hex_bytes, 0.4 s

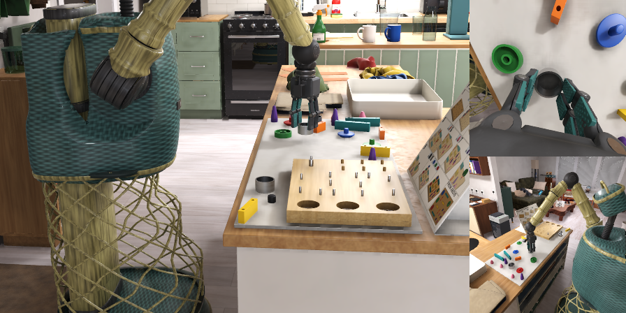R 216 488 1927, 0 100 0, 81 0 -58, 47. Base. Camera 562, -1 30 95, 100 2 0

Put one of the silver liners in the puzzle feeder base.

7FC7FC7A8800800800AA0800800800
